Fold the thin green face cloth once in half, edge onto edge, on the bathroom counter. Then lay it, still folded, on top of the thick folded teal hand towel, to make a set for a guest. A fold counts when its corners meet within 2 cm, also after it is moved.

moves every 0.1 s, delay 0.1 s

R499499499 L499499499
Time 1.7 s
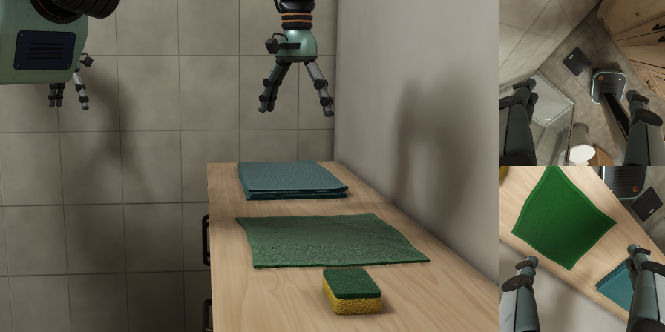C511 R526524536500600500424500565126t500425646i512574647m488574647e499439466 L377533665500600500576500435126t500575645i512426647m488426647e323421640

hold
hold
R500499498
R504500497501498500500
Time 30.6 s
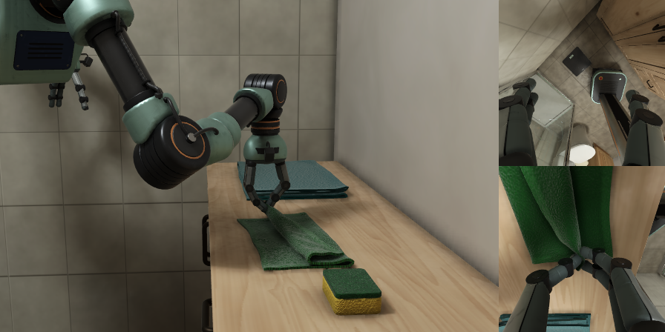C511 R511577548500600501401501487000t500491645i512505647m488505647e470539481 L377533665500600500576500435126t500575645i512426647m488426647e323421640

R498502499t500505496i500499497m500499497
Rt500494500i500509500m500509500
Rt500492501i500510500m500510500
Rt500492502i500510501m500509501
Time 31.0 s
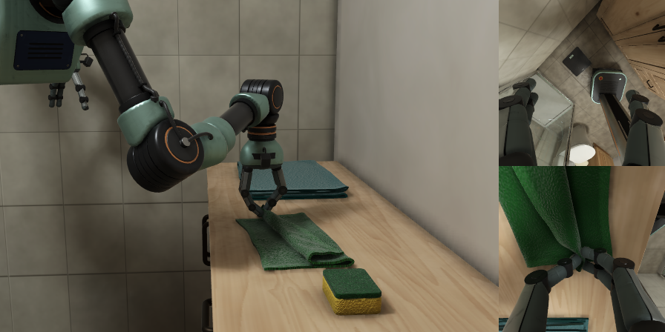C511 R510579548501600502401501487004t500489644i512509646m488510646e469539481 L377533665500600500576500435126t500575645i512426647m488426647e323421640

Rt500496501i500505500m500505500
Rt500499500i500501500m500501500
R500497499t500496500i500504500m500504500
R500489499500498500500t500488500i500512500m500512500
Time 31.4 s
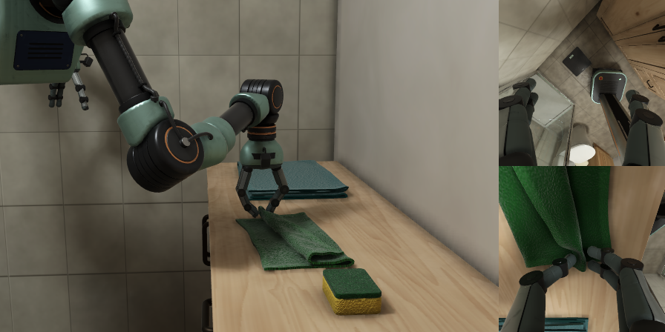C511 R510578548501600501401501487016t500483645i512516646m488516646e470539481 L377533665500600500576500435126t500575645i512426647m488426647e323421640

R501480498500495500500t500480500i500520500m500520500
R503477496500491500500t500475500i500526500m500526500
R504479493500487500500t500473500i500528500m500528500
R505486493500484500500t500475500i500528500m500528500
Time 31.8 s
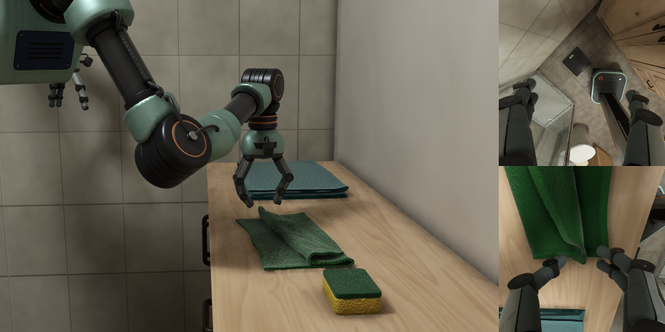C511 R511571547500600501403501477060t500461646i512538647m488538647e475535479 L377533665500600500576500435126t500575645i512426647m488426647e323421640

R505492492500482500500t500472500i500528500m500528500
R506495491500482500500t500478500i500522500m500522500
R506496491500482500500t500487500i500514499m500515499
R507496490500481500500t500493499i500506499m500506499
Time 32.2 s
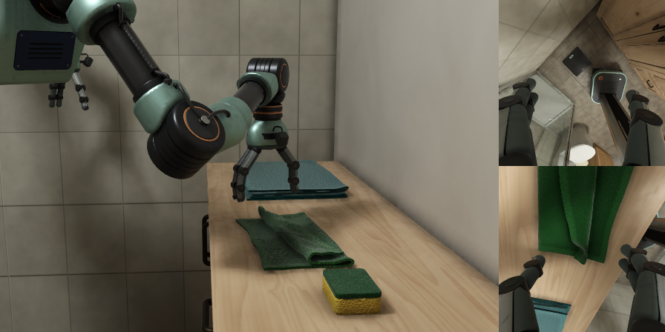C511 R514567544500600501412501453124t500429646i512570647m488570647e480530474 L377533665500600500576500435126t500575645i512426647m488426647e323421640

R508496489500482500500t500496499
R509497488500482500500t500498499
R508498489500482500500
R508498488500482500500
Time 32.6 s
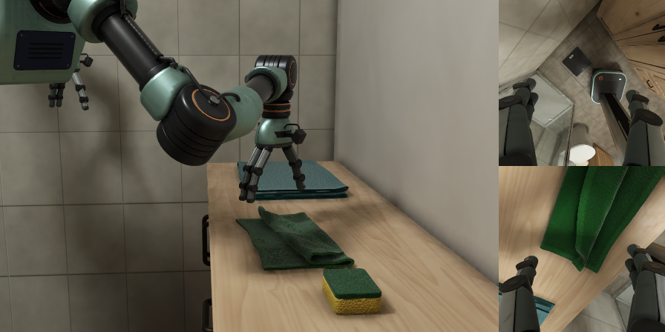C511 R517566539500600501428500430126t500425645i512573646m488574646e484523468 L377533665500600500576500435126t500575645i512426647m488426647e323421640

R508498488500482500500
R509498488500482500500
R509499488500482500500
R509500488500481499500
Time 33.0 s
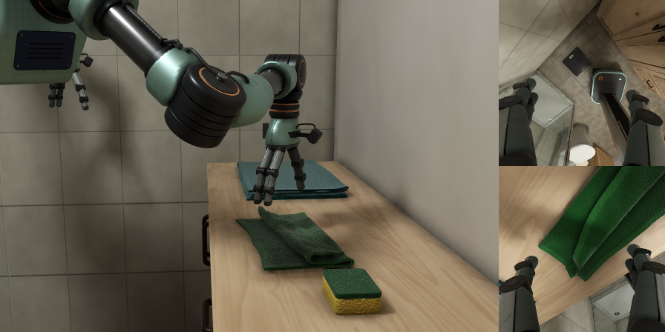C511 R521566535499600501450500414126t500425645i512573646m488574646e488515462 L377533665500600500576500435126t500575645i512426647m488426647e323421640

R510501487500481499500
R510502486500482500500
R510503486500482500500
R511504486500482500500
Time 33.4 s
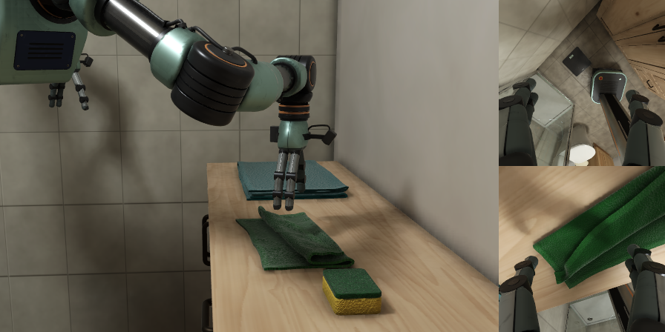C511 R526567529499600500475500403126t500425645i512573646m488574646e491506457 L377533665500600500576500435126t500575645i512426647m488426647e323421640

R511505485500482500500
R511506485500482500500
R510507486500482499500
R509507487500484499500
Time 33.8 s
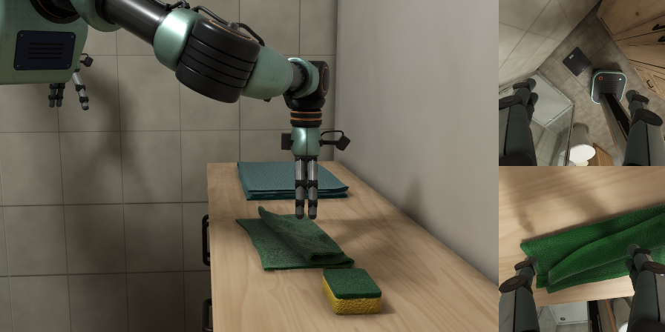C511 R531570523499600500502500400126t500425645i512573646m488574646e492499455 L377533665500600500576500435126t500575645i512426647m488426647e323421640

R508506489500486500500
R506504492500490500500
R503503494500494500500
R500501496500497500500
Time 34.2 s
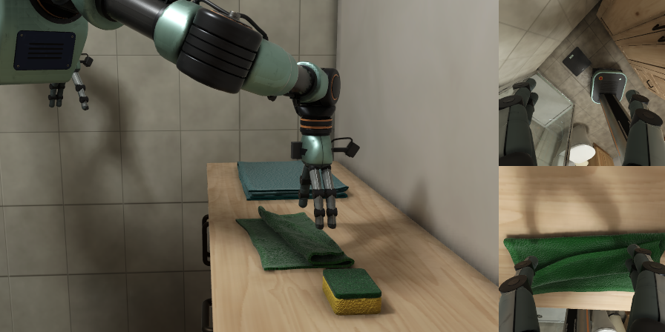C511 R535573519499600500521500402126t500425645i512574646m488574646e492498454 L377533665500600500576500435126t500575645i512426647m488426647e323421640

hold
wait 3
R499498500
hold
hold
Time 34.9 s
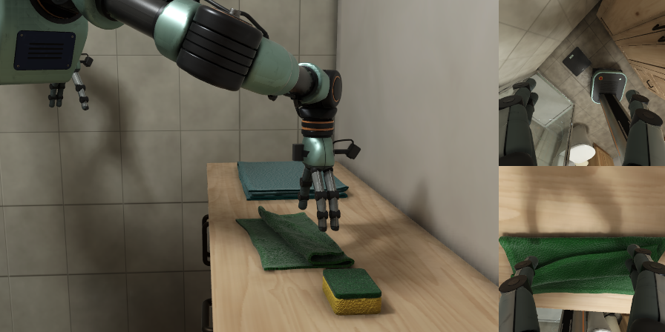C511 R535573519499600500522500403126t500425645i512573646m488574646e493497454 L377533665500600500576500435126t500575645i512426647m488426647e323421640

hold
R503500505500497499500
R506502511500495499500
R505505514500493500500
R503508513500492500500
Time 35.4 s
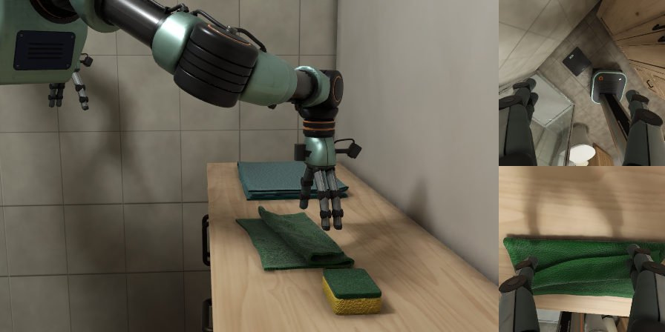C511 R537574522500600500527500404126t500425645i512574646m488574646e490509459 L377533665500600500576500435126t500575645i512426647m488426647e323421640

R499510510500493499500
R494511506500494499500
R490508502
R487504500
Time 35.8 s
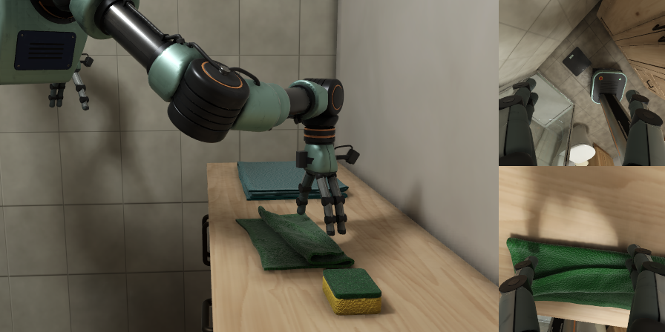C511 R536578526500600500537500407126t500425645i512574646m488574646e487517463 L377533665500600500576500435126t500575645i512426647m488426647e323421640

R483502499
R480500500
R477499500500501500500
R475499500500502500500
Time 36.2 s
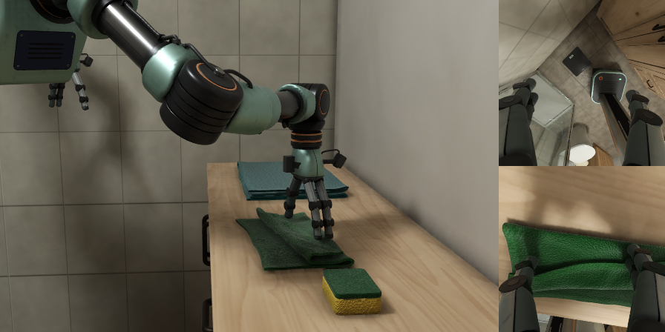C511 R529579527501600500537500407126t500425645i512574646m488574646e485515459 L377533665500600500576500435126t500575645i512426647m488426647e323421640

R474499500500503500500
R475499501500503500500
R474499501500503501500
R474500500500504501500
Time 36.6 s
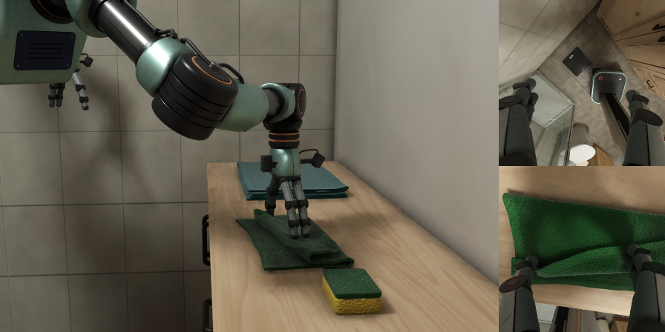C511 R518579527501600500533500406126t500425645i512574646m488574646e483514455 L377533665500600500576500435126t500575645i512426647m488426647e323421640

R474500500500504500500
R474499500500504500500
R473499500500505500500
R475498500500505500500
